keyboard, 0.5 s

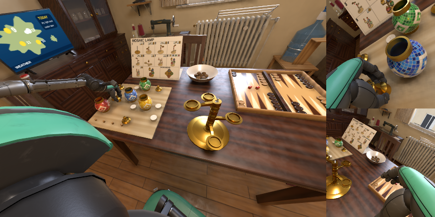R 434 130 133, -36 92 13, -12 -19 98, 96, tips 15 -12 123, 21 106 124, 4 106 125, -13 107 122, -28 104 102. L -343 430 538, 0 100 0, -10 0 -100, 18, tips 15 -29 124, 23 -62 126, 6 -63 126, -9 -40 60, -21 -39 54. Base. Head 35 37. Camera 476, -8 72 69, 99 11 0

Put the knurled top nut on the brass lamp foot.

L> r21 x15 ring -1 -1 -2 little 0 -1 -1
